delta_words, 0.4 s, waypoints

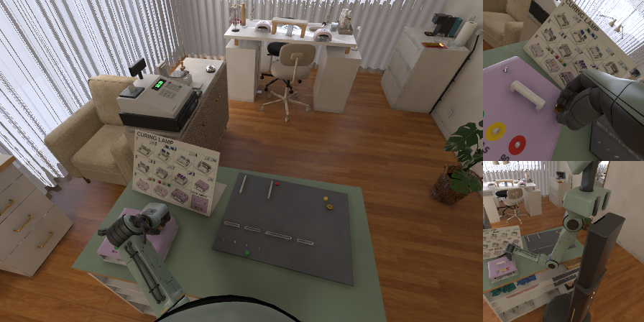R -316 809 437, 1 100 4, 13 -4 99, 14, tips 17 39 148, 30 75 149, 7 70 148, -13 52 68. Base. Camera 921, 0 72 70, 100 0 0

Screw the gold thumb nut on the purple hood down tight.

R left 2 down 2 cw 2 close 14t510515495i498490497m500495498r500500500 B500500500
